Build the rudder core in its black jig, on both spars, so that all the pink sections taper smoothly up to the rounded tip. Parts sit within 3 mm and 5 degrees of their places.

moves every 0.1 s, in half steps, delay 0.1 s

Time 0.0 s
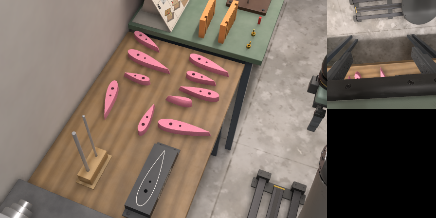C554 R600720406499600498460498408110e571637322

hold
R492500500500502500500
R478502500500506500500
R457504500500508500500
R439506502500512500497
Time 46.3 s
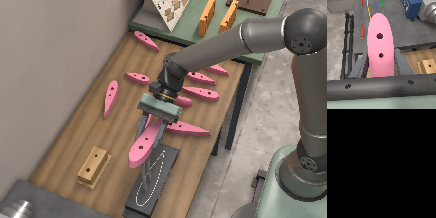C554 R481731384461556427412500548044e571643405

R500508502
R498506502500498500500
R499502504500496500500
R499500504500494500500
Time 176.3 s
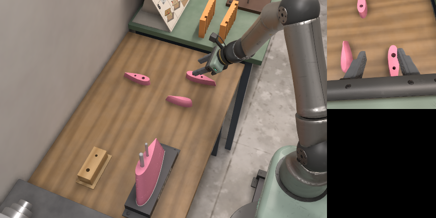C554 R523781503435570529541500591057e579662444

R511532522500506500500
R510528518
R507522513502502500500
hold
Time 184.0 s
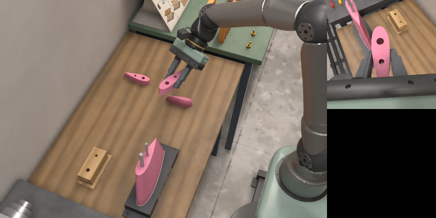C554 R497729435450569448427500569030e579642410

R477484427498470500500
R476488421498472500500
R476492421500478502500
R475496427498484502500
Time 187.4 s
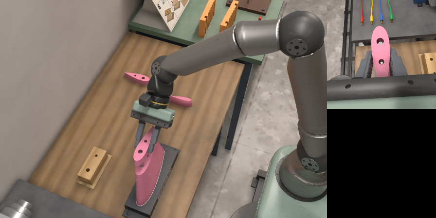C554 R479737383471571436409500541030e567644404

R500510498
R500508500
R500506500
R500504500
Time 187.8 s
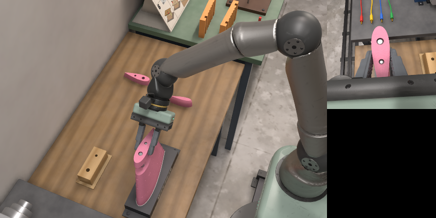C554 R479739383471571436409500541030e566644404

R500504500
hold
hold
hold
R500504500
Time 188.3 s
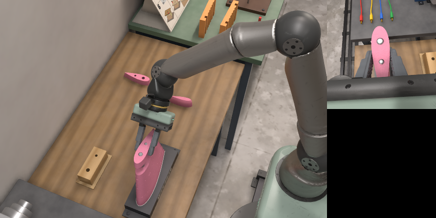C554 R479739383471571436409500541030e566644405

R500508500
R500512500
R500516500
R500520500
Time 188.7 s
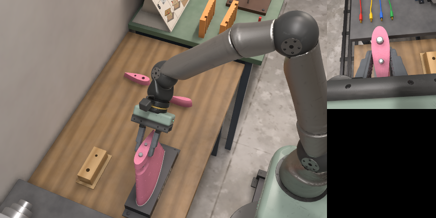C554 R479742383471571436409500541030e565645406

R500522500
R500520500
R500516500
R500510500
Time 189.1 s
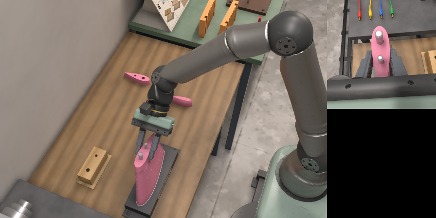C554 R479746383471571436409500541030e563647407

R500506500
R500504500
hold
hold
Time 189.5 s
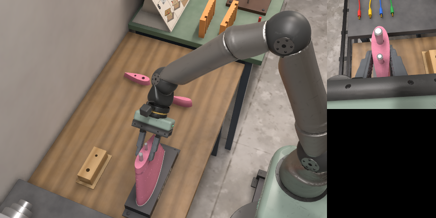C554 R479747383471571436409500541030e562647408

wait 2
R500500500
R500504500
R500506500
R500506500
R500508500
R500510500
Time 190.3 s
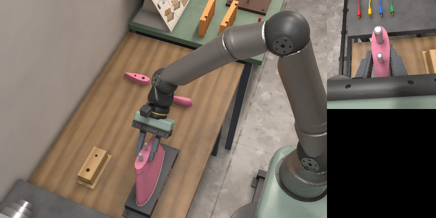C554 R479748383471571436409500541030e562647408

R500508500
R500508500
R500500500
hold
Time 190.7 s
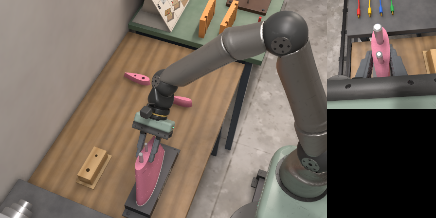C554 R479750383471571435409500541030e561648408

hold
hold
hold
hold
R500500500500500500522
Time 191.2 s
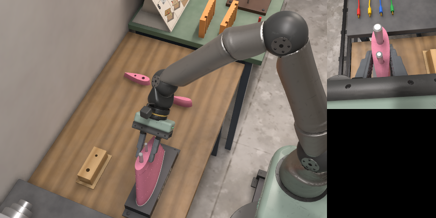C554 R479749383471571436409500541030e561648408

hold
hold
hold
hold
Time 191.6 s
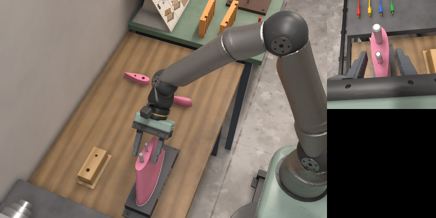C554 R479749383471571436409500541052e561648408

hold
R504492511
R511484522
R515476534
R516472542502498500500
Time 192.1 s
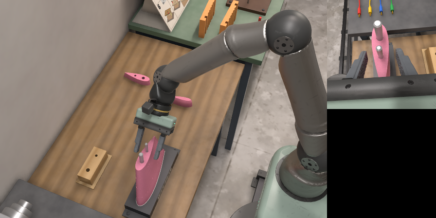C554 R481747386471571436409500541052e563647408

R519476545
R519482545502496500500
R521492555504494499500
R521500563507490496500
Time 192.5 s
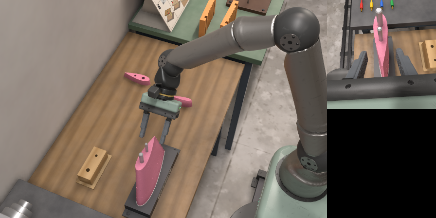C554 R486742398473572437408499538052e567645409

R518506572509482496500
R512508579513476495500
R507512576515474495500
R503512569516474497500
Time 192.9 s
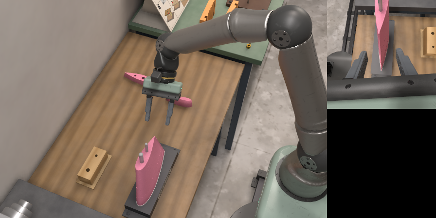C554 R489744415486579440403499522052e563649415

R500514563514474499500
R497514560514474499500
R497516556516472499500
R496516554516472499500
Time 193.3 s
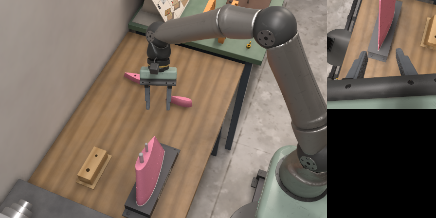C554 R490747429498585448400499501052e557655420

R494514554515474501500
R491514557515474503500
R491514557515472503500
R491516557513472504500
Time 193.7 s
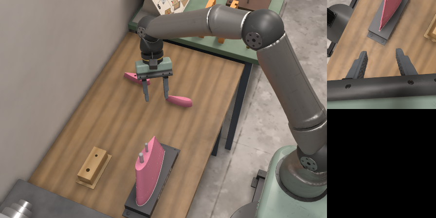C554 R488751442507591458402498480052e552660424

R492516561513474504500
R492516565513474504500
R492518563513472506500
R490520563513472506500
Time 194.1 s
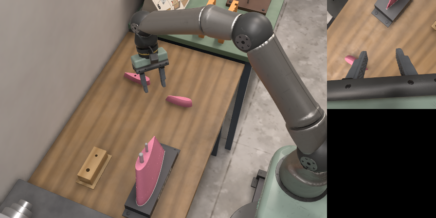C554 R487755457511594469409498460052e548666428

R488522564511472506500
R486524564512472508500
R484524564512472508500
R480526563510472508500
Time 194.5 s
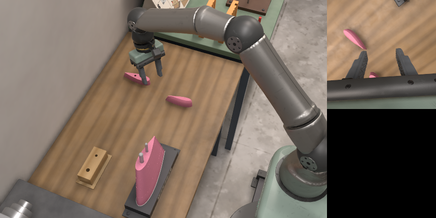C554 R484760472512597480420498440052e544673433

R478530563510472508500
R476532564510472508500
R476534562508472511500
R478538563508472511500
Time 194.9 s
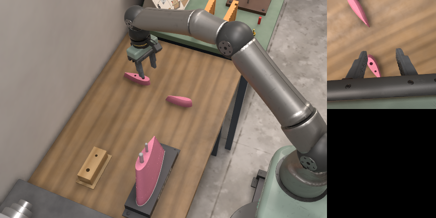C554 R479766484510599488433497426052e541680438

R477542562508474511500
R474548556506474509500
R479548549506478509500
R481542538505484507503
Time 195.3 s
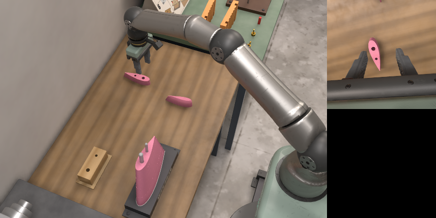C554 R474776498504600494450497414052e538693444

R485538529503490505500
R488540523503492504495
R492538520503492504500
R491538516501494504500
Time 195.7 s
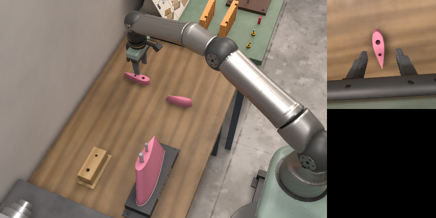C554 R470786505501600497458497409050e536706448

R493532514501496504500
R496522511
R497510507
hold
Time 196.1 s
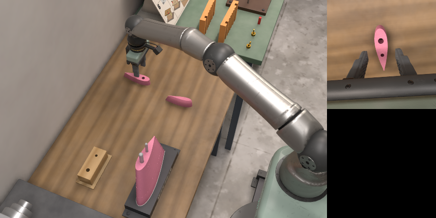C554 R469791507499600497460497408050e535712449

hold
hold
R500506500
R498514498
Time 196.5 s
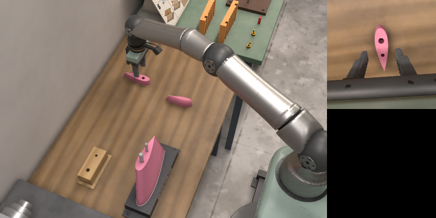C554 R469791507499600497460497408050e535712449

R498522498
R498524500
R500526500
R500530500500498500503
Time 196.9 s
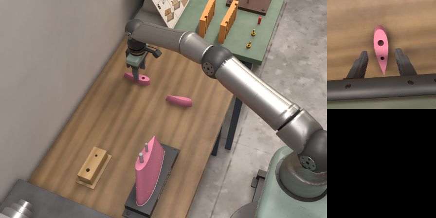C554 R469797507499600497460497408050e534716449

R500530500
R500530500500500500493
R500526500
R502522500500500500492
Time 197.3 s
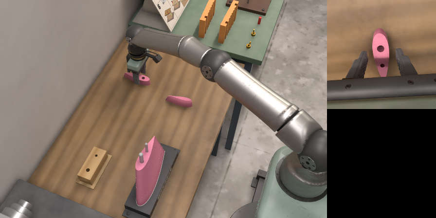C554 R469803507499600497460497408046e534720449

R502516500
R500512500
R500506500
R500502500
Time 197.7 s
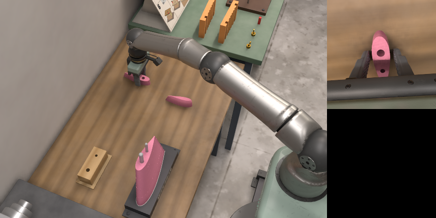C554 R469806507499600497461497408044e534721449

hold
hold
R500500500500500500460
R500500500500500500460
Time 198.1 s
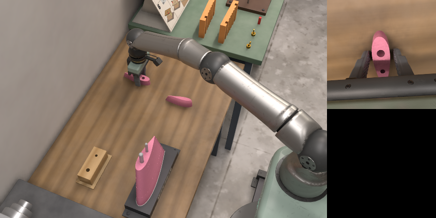C554 R469806507499600497460497408042e534721449

R500500500500500500460
R500500500500500500490
R500500500500500500490
R500500500500500500490
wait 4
R500486500
R500470500
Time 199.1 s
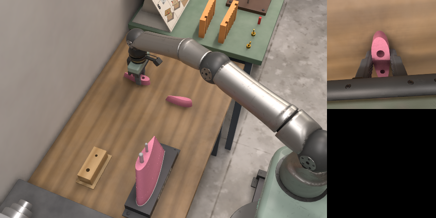C554 R469805507499600497461497408030e534720449

R502458500
R504452497
R505446493500502500500
R506442489500504500500
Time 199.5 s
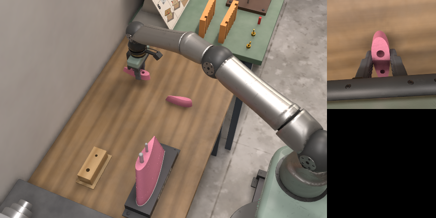C554 R470794506499600497460497408030e535711449

R512440477500508500500e521426494
R519436464500516500500
R522434449500522500500
R523438438500526498500
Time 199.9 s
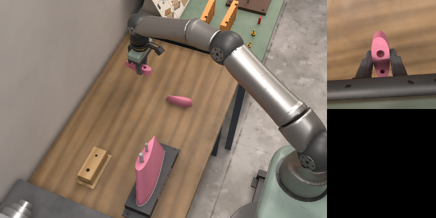C554 R473780499498600498450498414030e540692445

R524440436498528498500
R523442438498528500500
R519442439500530500500
R516442438500530498500
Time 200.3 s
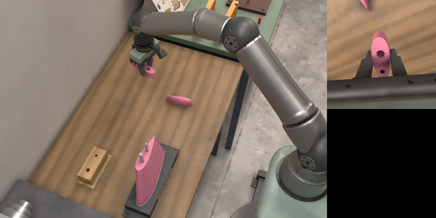C554 R478769486498600498434497425030e545677438

R515442440498530498500
R513442444498530500500
R512442445500530500500
R512444445500530498500
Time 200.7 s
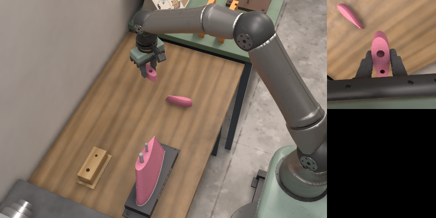C554 R481754471497600499417497445030e551661424

R512448447500530498500
R512450447500530500500
R511454443500530500500
R513458440498530500500
